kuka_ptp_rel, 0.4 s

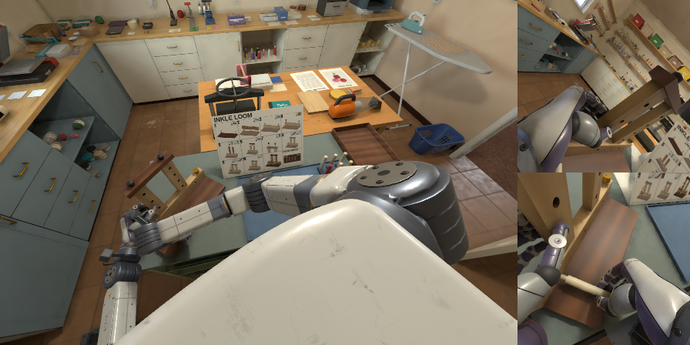R joints 41 -1 -82 79 22 -94 153, 443 107 915, 9 42 -90, 34 -86 -37, 10, tips 15 36 124, 21 60 125, 4 61 125, -13 55 122, -28 58 109. L joints -1 16 -15 84 -50 18 151, 560 116 1003, 40 -91 -8, -92 -40 -1, 16, tips 15 -29 124, 20 -60 125, 4 -61 125, -12 -60 121, -27 -56 109. Torso joints 909. Base. Camera 105 -43 1609, 45 -34 -82, -61 -79 0

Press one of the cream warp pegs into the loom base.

R: PTP_REL {A1 -0.13, A2 -0.07, A3 0.23, A4 -0.14, A5 -0.07, A6 0.15, A7 0.17}
R: GRIP(0.0)
L: GRIP(1.3)
